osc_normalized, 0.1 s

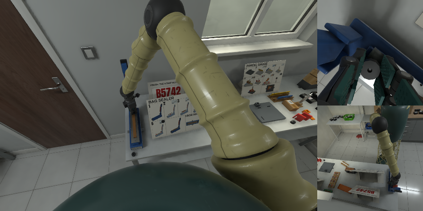R 739 109 107, 13 0 -99, -91 -40 -12, 24. Base. Head -8 49. Camera 127 -9 847, 65 -9 -76, -13 -99 0

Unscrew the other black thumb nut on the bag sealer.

[0.000, 0.000, 0.000, -0.046, -0.003, 0.339, 0.67, 0.000, 0.000, 0.000, 0.000, 0.000]
